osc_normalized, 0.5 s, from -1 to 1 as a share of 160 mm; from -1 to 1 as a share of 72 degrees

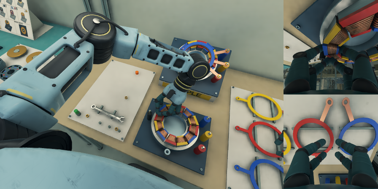R 388 -396 966, 0 0 -100, -100 0 0, 21, tips 19 -19 131, 19 19 131, -19 18 131, -19 -19 131. L 377 39 952, -42 27 -87, -51 -86 -2, 26, tips 18 22 130, 19 -21 131, -19 -6 130, -19 3 131. Base. Camera 119 24 1446, 51 21 -83, 38 -93 0

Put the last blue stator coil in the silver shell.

[0.000, 0.000, 0.000, 0.000, 0.000, 0.000, 0.62, 0.000, 0.000, 0.000, 0.000, 0.000, 0.000, 0.000, 0.000, 0.000, 0.000, 0.000, 0.000, -0.001, -0.003, -0.004, 0.000, 0.000, 0.000, 0.30, 0.000, 0.192, 0.055, 0.013, -0.275, 0.120, 0.000, -0.273, 0.137, 0.000, 0.295, 0.147, 0.000, 0.000, 0.000]
